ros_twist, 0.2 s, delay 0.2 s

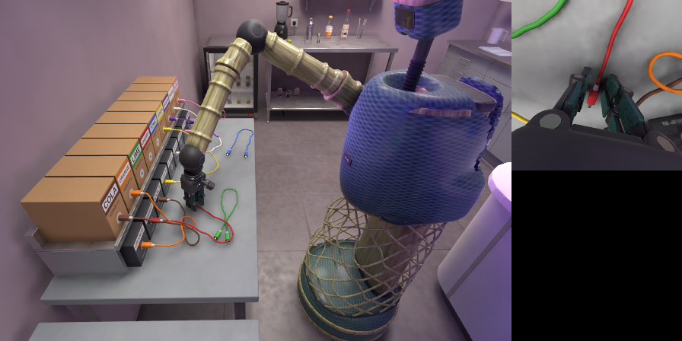R 788 -33 871, 9 -8 -99, 72 70 0, 28. Base. Camera 673 779 1637, -12 -78 -61, -99 15 1

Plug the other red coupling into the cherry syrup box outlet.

twist: {linear: {x: 0.000, y: 0.000, z: 0.000}, angular: {x: 0.00, y: 0.00, z: 0.00}}
gripper: {position: 0.000}
cmd_vel: {linear: {x: 0.000, y: 0.000}, angular: {z: 0.00}}
